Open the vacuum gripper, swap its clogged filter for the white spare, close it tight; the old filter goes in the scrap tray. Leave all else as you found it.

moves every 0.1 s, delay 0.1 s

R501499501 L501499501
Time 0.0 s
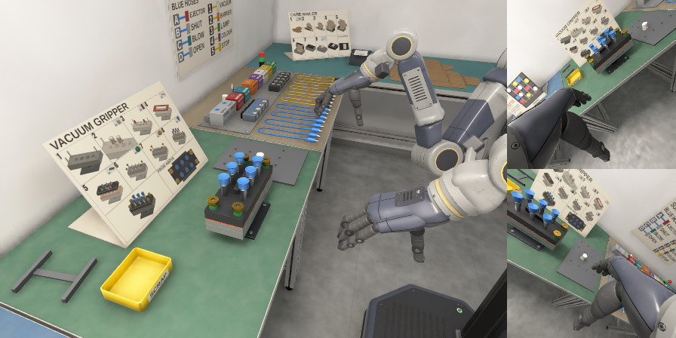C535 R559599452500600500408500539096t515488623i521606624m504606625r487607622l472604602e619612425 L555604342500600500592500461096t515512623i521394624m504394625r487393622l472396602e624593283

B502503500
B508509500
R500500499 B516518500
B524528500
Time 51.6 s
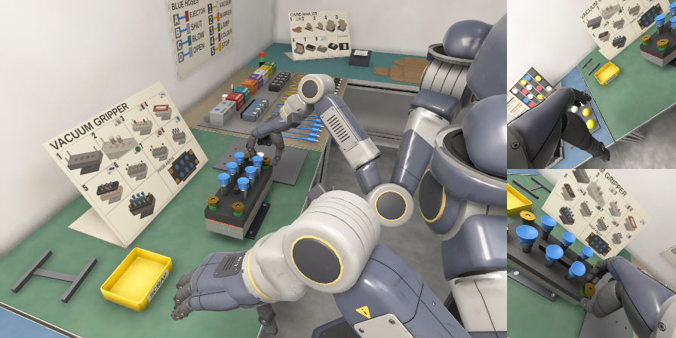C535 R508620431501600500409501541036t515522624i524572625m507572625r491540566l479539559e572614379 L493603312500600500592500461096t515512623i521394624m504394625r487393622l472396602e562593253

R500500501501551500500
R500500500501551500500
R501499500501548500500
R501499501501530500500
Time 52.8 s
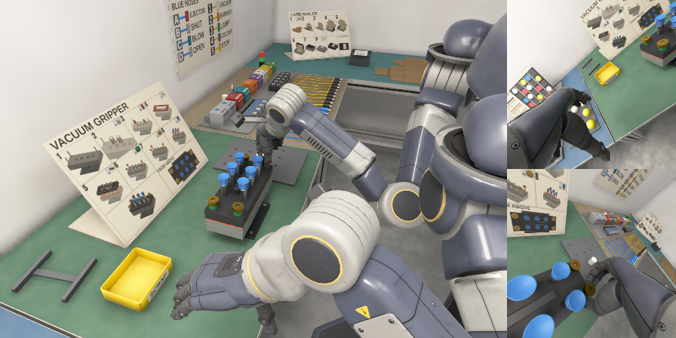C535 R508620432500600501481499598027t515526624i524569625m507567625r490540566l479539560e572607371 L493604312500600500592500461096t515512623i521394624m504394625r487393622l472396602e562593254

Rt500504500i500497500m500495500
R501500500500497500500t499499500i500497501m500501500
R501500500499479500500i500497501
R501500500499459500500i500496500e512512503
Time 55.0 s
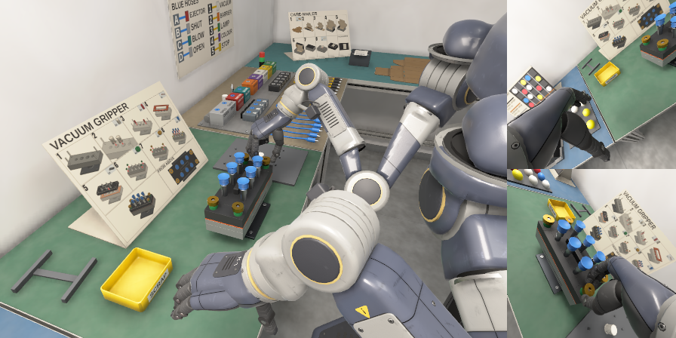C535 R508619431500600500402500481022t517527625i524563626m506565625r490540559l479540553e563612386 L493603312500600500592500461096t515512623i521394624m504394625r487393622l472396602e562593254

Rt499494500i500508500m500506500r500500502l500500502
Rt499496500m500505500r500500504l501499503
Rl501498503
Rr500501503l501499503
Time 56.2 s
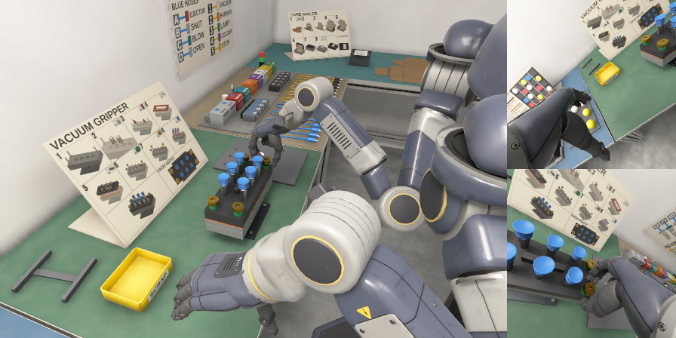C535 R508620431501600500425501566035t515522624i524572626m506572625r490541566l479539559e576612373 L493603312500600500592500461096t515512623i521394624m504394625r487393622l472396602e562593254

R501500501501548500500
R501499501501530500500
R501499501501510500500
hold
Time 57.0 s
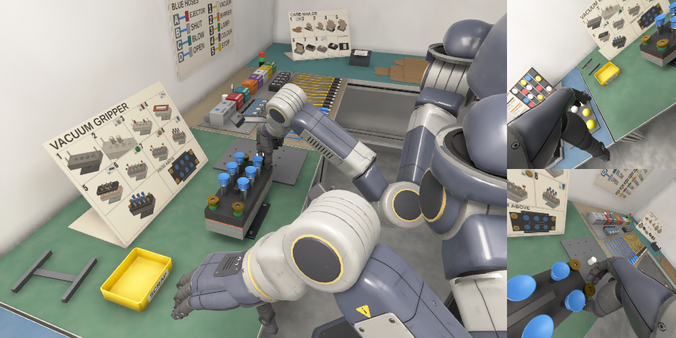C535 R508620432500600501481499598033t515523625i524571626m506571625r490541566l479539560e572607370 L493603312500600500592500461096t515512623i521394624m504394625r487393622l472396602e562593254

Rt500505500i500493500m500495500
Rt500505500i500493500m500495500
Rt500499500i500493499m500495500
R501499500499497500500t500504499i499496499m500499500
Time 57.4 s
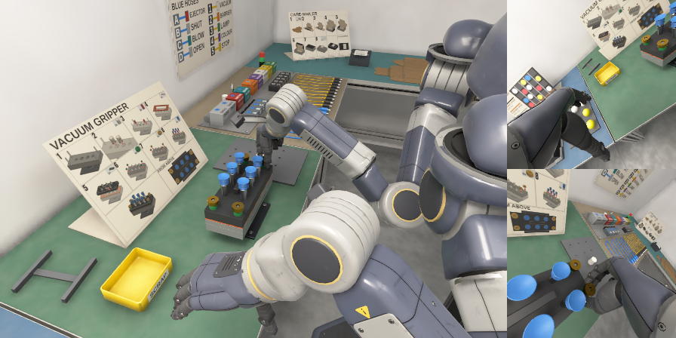C535 R508620432500600501481499598021t515528625i524563626m506564625r490541566l479539560e572607370 L493604312500600500592500461096t515512623i521394624m504394625r487393622l472396602e562593254

R501500500499478500500t501512497i499493498m500496498r500500498l500500498e508505499
R502500500499459500500t501520494i498490496m500493496r500500497
R502499500500451501500t502522493i498489496m500492496l501500497
R502499500500449501500i498488496m499491496r500500497
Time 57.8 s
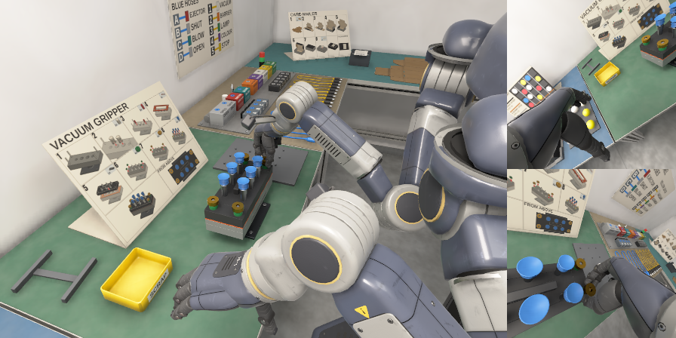C535 R508620432501600500451501587018t516529624i524561626m506563625r490541564l479539558e575609370 L493604312500600500592500461096t515512623i521394624m504394625r487393622l472396602e562593254

R502498501500449500500r500500497l501501497
R501498501500449500500r500500497
R501498501500448501500r500500497l500500498e470496524
R501497501500452501500t501521493r500500497l500500498
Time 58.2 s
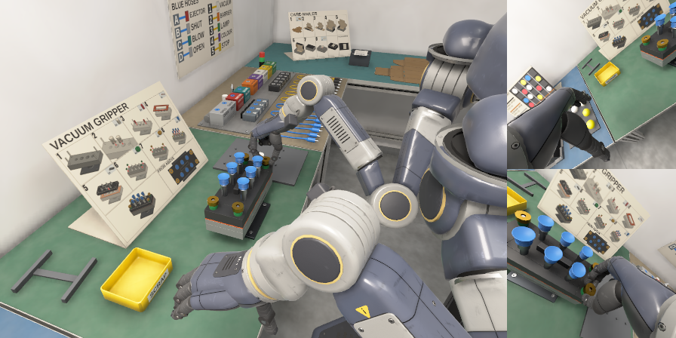C535 R508620431501600500404501527017t516529624i525560626m506563625r490541561l479540555e571613378 L493603312500600500592500461096t515512623i521394624m504394625r487393622l472396602e562593254

R501497502499470501500
hold
Rt500521493m500492497r500501498l500501498
R501498501
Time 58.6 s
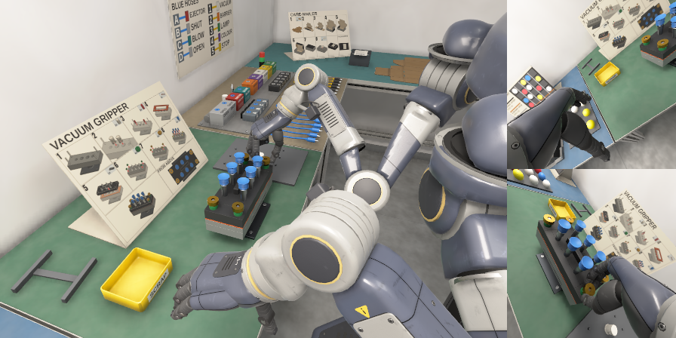C535 R509620431500600500402500481017t517529624i525561626m506562625r490540558l479540553e562611385 L493604312500600500592500461096t515512623i521394624m504394625r487393622l472396602e562593254

hold
Rt499521493r499501499l500501499
Rt499516495i498491497m500494497l500501500
Rt500505499i499497499m500498499r500501500
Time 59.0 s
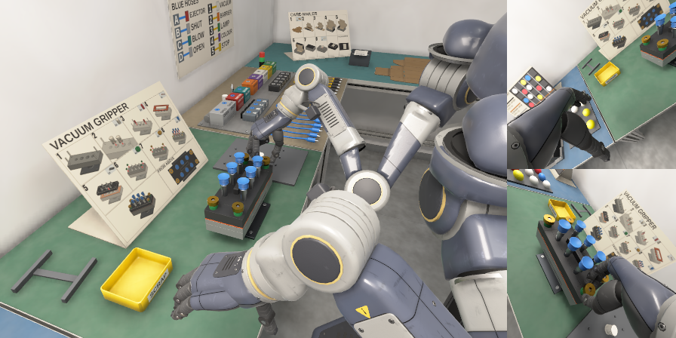C535 R509620431500600500402500481017t516529624i525561626m506563625r490542556l478541551e562611385 L493603312500600500592500461096t515512623i521394624m504394625r487393622l472396602e562593254

Rt500499500i500501500m500501500r501499501l500499500
Rt500498500i500502500m500502500
R501498501500500500500t500497500i500503500m500503500
Rt500497500i500504500m500504500
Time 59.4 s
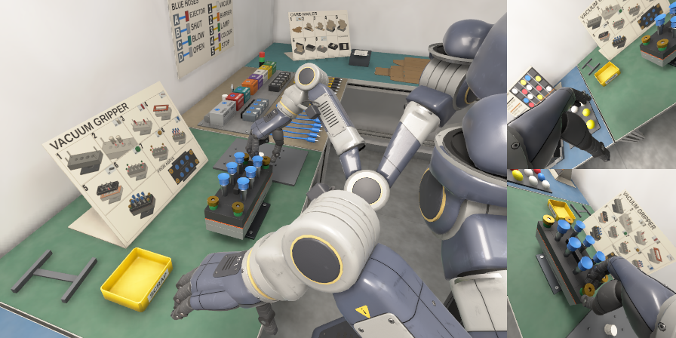C535 R508619431500600500402500481022t516526625i525563626m506564625r491541557l478541551e562611385 L493603312500600500592500461096t515512623i521394624m504394625r487393622l472396602e562593254

Rt499493499i499510499m500507500r499499502l500500502
Rt499496499i499508499r499499506l501499505
Rt499498500
Rl501498503
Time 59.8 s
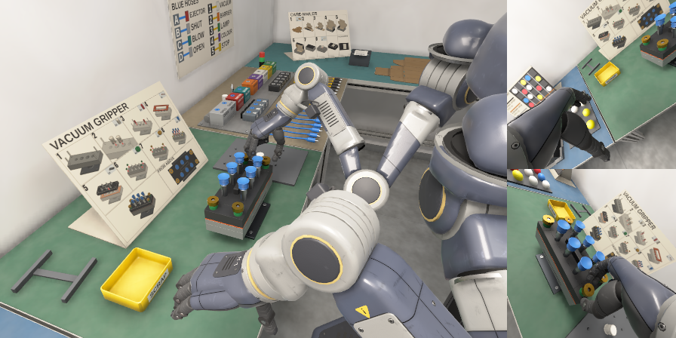C535 R508619432500600500402500481036t516521624i524572625m506571625r490540561l479540554e562611386 L493604312500600500592500461096t515512623i521394624m504394625r487393622l472396602e562593254

R501500500500504500500r500500502l500499503
R501501500500522500500r500500502l500500502
R502501500500541500500r500500502l500500502e527504474
R502500500500549500500r500500502
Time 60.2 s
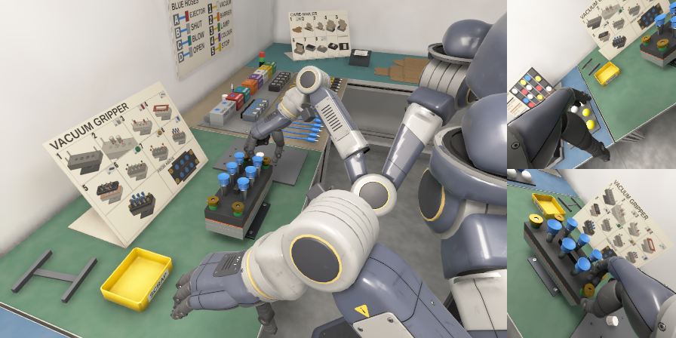C535 R508620432500600500400500504036t515521625i524572625m506572625r490540564l479539558e565612383 L493604312500600500592500461096t515512623i521394624m504394625r487393622l472396602e562593254

R501499500500551500500l500500502
R501500501501552500500
R501500501501552500500
R501500501501551500500
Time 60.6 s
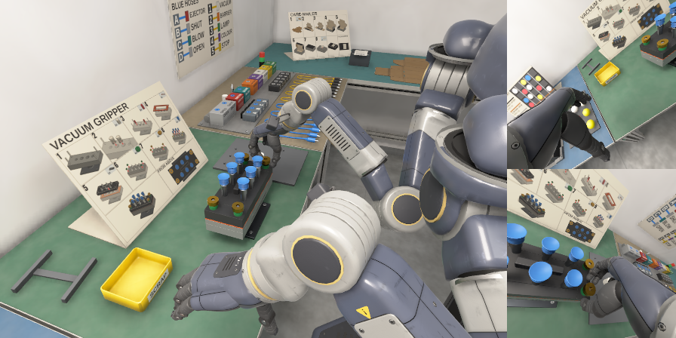C535 R508620431501600499432501573036t515521625i524572625m506572625r490540566l479539560e575611372 L493603312500600500592500461096t515512623i521394624m504394625r487393622l472396602e562593253

R501499500501548500500e488482490
R501499500501530500500
hold
R501499501500501500500
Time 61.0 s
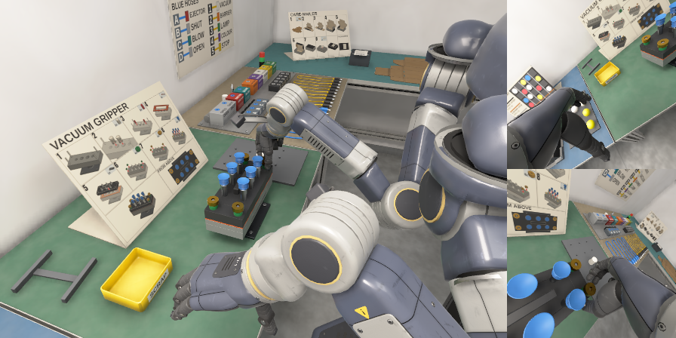C535 R508620431500600500481500598036t515521625i524572625m506572625r490540566l479539560e573605368 L493604312500600500592500461096t515512623i521394624m504394625r487393622l472396602e562593253

hold
Rt500505500i500497500m500496500
Ri500496500
Rt500505500i500496500m500496500
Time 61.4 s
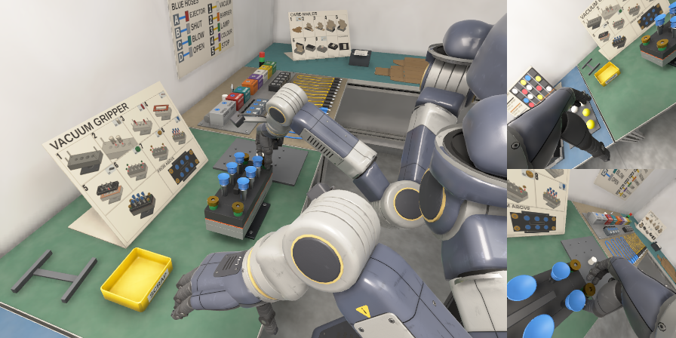C535 R508620432500600500481500598032t515524625i524571625m506570625r490540566l479539560e572605368 L493603312500600500592500461096t515512623i521394624m504394625r487393622l472396602e562593253

R502500501t500505500i500496500m500496500
R502500501t500505500i500496500m500496500
Rt500502500i500496500m500496500
Rt499499499i500496500m500496500
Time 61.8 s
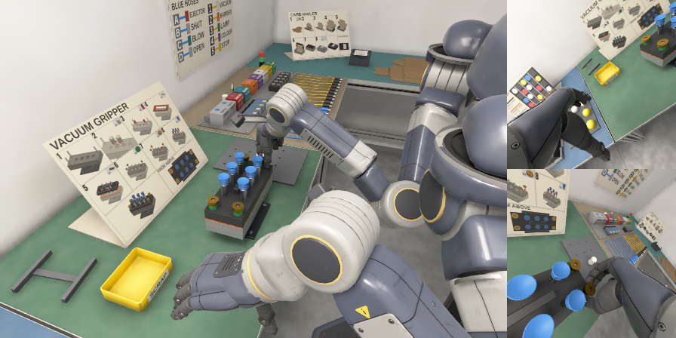C535 R508620432500600500481500598022t516528625i524566625m506565625r490540566l479539560e572605368 L493603312500600500592500461096t515512623i521394624m504394625r487393622l472396602e562593253

Ri500496500m500501500
R501500501500497500500i500496500m500501500
R501500500500479500500t500504500i499499500m500498500
R502500500499459500500t501511498i499497499m500494498r500501498l500501498
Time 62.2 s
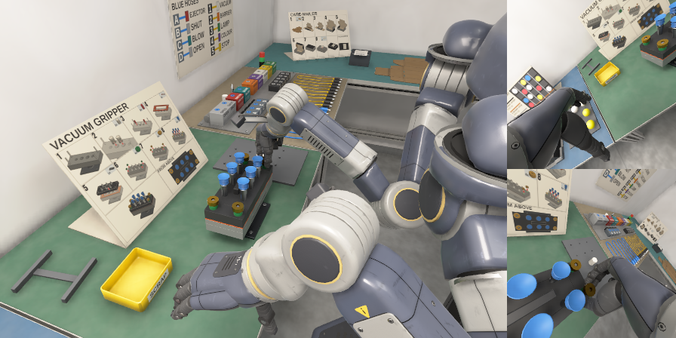C535 R508620432501600500475500597022t515527624i524562626m506565625r490540566l479539560e572605369 L493604312500600500592500461096t515512623i521394624m504394625r487393622l472396602e562593254

R502499500499450500500t501513497i499495498m500493498r500500497l501500497
R502498501500449501500t500513496i499493497m500493497r500500497l501500497
R501498501500449501500t500514496i499492497m500492497r500500497l501501497e488505515
R501498501500448501500t500516495i499491497m500491496r500500497l501500497
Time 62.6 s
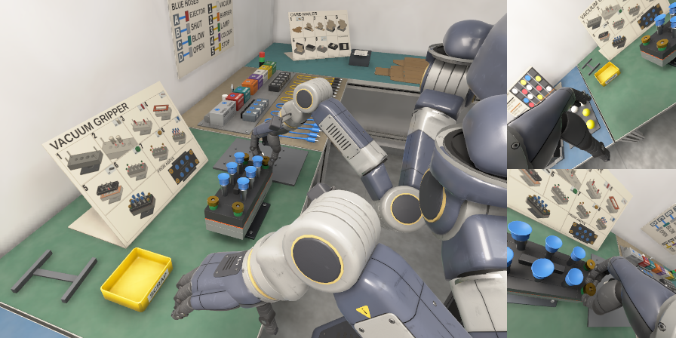C535 R508620431501600500416501554019t516529624i524563625m506564625r490540563l479539557e575611372 L493603312500600500592500461096t515512623i521394624m504394625r487393622l472396602e562593253

R501498501500448501500t500518494r500500497l500500498
R501497502500452501500m499491496r500500497l500500498e467494527
R501497502499470501500r500501497l500500498
Rt499518494l500501498
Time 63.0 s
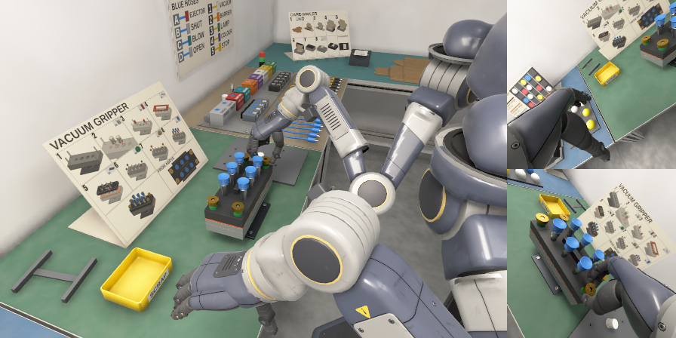C535 R509620431501600501401501485018t517529624i524562625m506563625r490540559l479540554e564611383 L493604312500600500592500461096t515512623i521394624m504394625r487393622l472396602e562593254

hold
R500497501500500501500r500501499l500501499
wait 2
Rt499509498i499496499m500496499
Rt499500500i500499500m500499500
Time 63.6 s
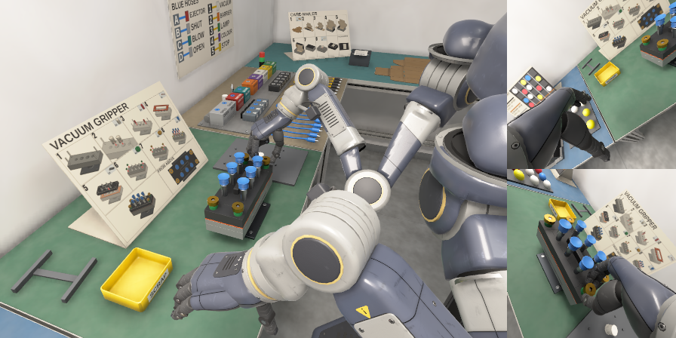C535 R509620431500600500402500481018t517529624i524562625m506563625r490541557l479541552e562610384 L493603312500600500592500461096t515512623i521394624m504394625r487393622l472396602e562593254

Rt500499500i500501500m500501500
Rt500498500i500503500m500503500
Rt500498500i500504500m500504500
Rt499495500i500507500m500507500r500499502l500499502
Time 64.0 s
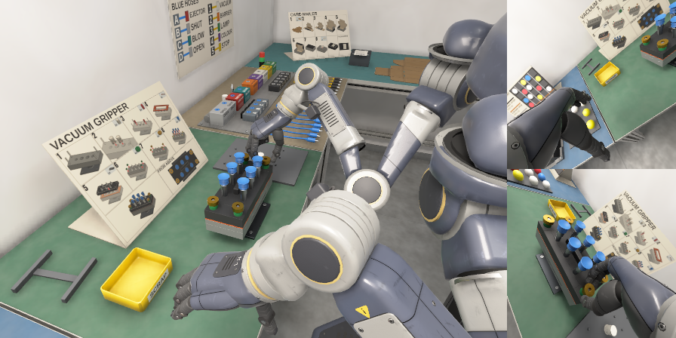C535 R508619431499600500402500481024t517526624i524564625m506565625r490541557l479541552e562610384 L493603312500600500592500461096t515512623i521394624m504394625r487393622l472396602e562593254

Rt499495500i500506500m500506500r500500504l501498503
Rt499497500r500499503l500499505
Ri500502500r499501504
Rr499500504l500499503
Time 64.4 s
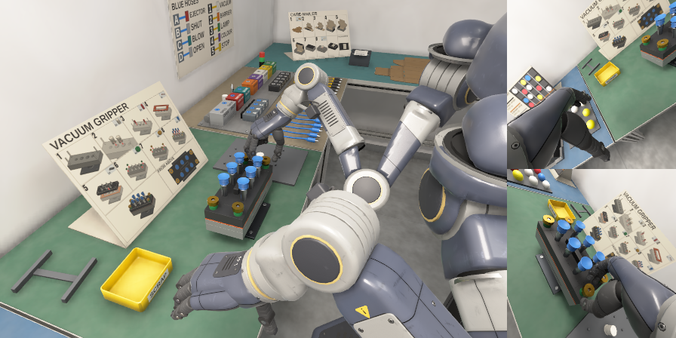C535 R508619431500600500402500481035t516521624i524571625m506572625r490541561l479539556e562610384 L493604312500600500592500461096t515512623i521394624m504394625r487393622l472396602e562593254

R502500501500512500500l500500502
R502501501500533500500r500500502l500500502
R502500500500547500500r500500502e530503472
R502500499500551500500
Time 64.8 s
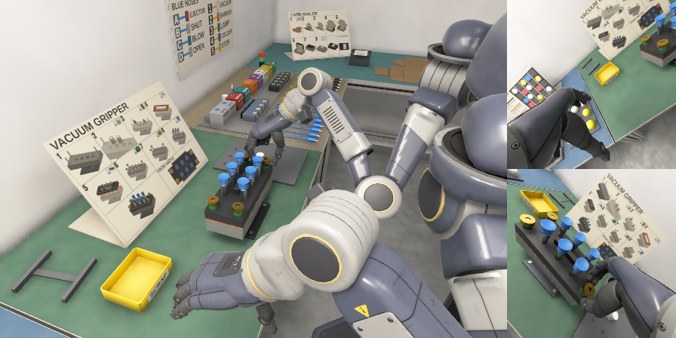C535 R508620432500600500401500514036t516521624i524572625m506572625r490541565l478539559e566611380 L493604312500600500592500461096t515512623i521394624m504394625r487393622l472396602e562593254

R501500500500551500500r500499501
R500500501501551500500
R500500501501551500500
R501500501501551500500
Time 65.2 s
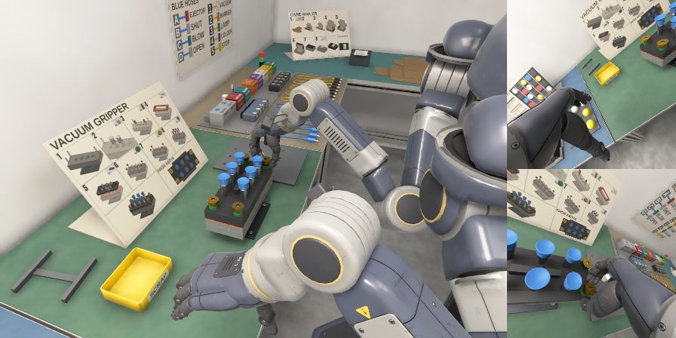C535 R508620431500600499439501579036t516521624i524572625m506572625r490540566l478539559e576609370 L493603312500600500592500461096t515512623i521394624m504394625r487393622l472396602e562593253

R501499500501540500500e488484493
R501498501501519500500
hold
R502500501
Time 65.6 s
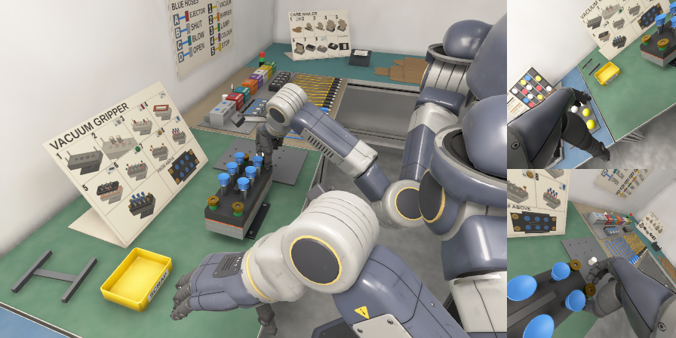C535 R508620432500600500481500598036t516521624i524572625m506572625r490540566l478539559e572604367 L493604312500600500592500461096t515512623i521394624m504394625r487393622l472396602e562593253

R501500500500500500500
R501500500
hold
Rt499505500i499496500m500495500
hold
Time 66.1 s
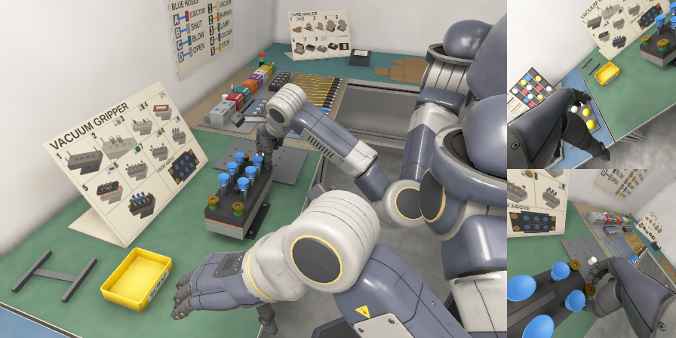C535 R508620432500600501481499598036t516521624i524572625m506572625r490540566l478539559e572604367 L493604312500600500592500461096t515512623i521394624m504394625r487393622l472396602e562593253

Rt500505500i500496500m500495500
Rt500505500i500496500m500495500
Rt500505500i500496500m500495500
Rt500499500i500496500m500495500
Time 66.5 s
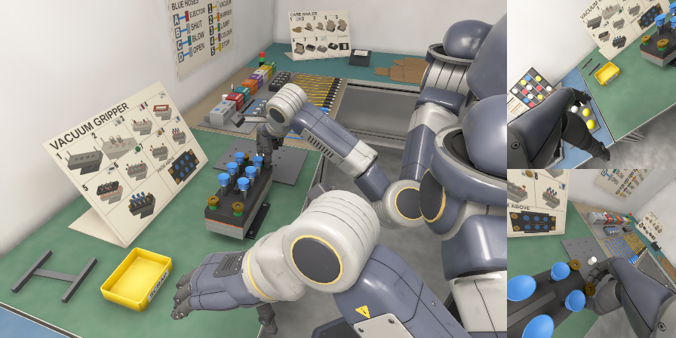C535 R508620432500600501481500598025t515527625i524566625m506565625r490540566l478539559e572604367 L493603312500600500592500461096t515512623i521394624m504394625r487393622l472396602e562593254

Ri500496500m501500499
Ri500496500
R501500500500488500500t500506499i500499500m500497499
R501500499499467500500t501514497i499496498m499493498r500501498l501500499
